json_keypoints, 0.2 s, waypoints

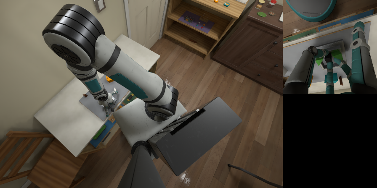R 343 228 56, 10 2 -99, 77 64 9, 25, tips 0 -20 145, 96 -31 142, 11 17 146, -13 18 147, -96 -31 142. Camera -12 158 895, 30 -20 -93, -55 -83 0
{"arm": {"points": [331.0, 225.5, 175.3, 325.6, 213.4, 53.9, 360.3, 242.4, 57.9], "thumb": [0.0, -19.5, 145.4], "index": [96.4, -31.4, 142.3], "middle": [11.0, 17.0, 146.3], "ring": [-12.7, 18.3, 146.6], "little": [-96.0, -31.5, 142.0]}}

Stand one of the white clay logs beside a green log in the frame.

{"arm": {"points": [331.0, 225.4, 175.3, 325.3, 213.3, 53.9, 360.4, 242.5, 58.0], "thumb": [0.0, -19.7, 145.4], "index": [101.9, -33.1, 138.3], "middle": [11.5, 17.8, 146.7], "ring": [-12.2, 17.6, 146.7], "little": [-98.5, -32.2, 140.8]}}
